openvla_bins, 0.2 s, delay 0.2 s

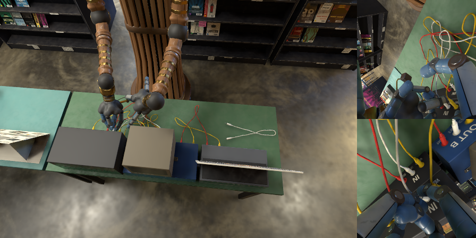R -372 50 1237, -1 85 52, -8 52 -85, 0, tips 0 16 153, 11 4 179, 0 -24 111, -9 3 178. L -233 -95 1206, -46 -6 89, 82 34 45, 26, tips 0 23 163, 144 0 160, 0 -23 163, -143 0 160. Base. Camera 2061, -3 -41 -91

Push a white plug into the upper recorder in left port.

128 128 128 128 128 128 0 128 128 128 128 127 127 128 128 128 126 127 128 128 128 128 128 128 128 34 128 128 128 128 128 128 128 128 128 128 128 128 128 128 128
